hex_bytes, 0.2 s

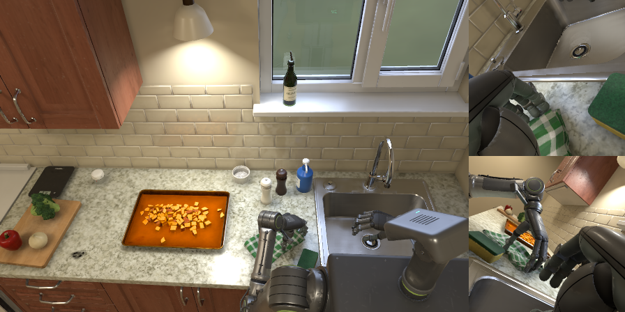R 430 1304 894, -59 79 16, -76 -62 21, 40, tips 18 26 148, 25 84 149, 5 84 149, -15 85 145, -33 88 130. L 166 1363 926, 2 100 1, -79 2 -62, 98, tips 18 4 148, 25 -112 149, 5 -112 150, -15 -108 145, -33 -110 128. Camera 2292, -4 68 73, 100 7 0

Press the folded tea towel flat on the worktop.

800800800800800800A608008008008008008008008008008008008008008008008017FD7F98008008002958008008008017F0800800800800800800800800800800
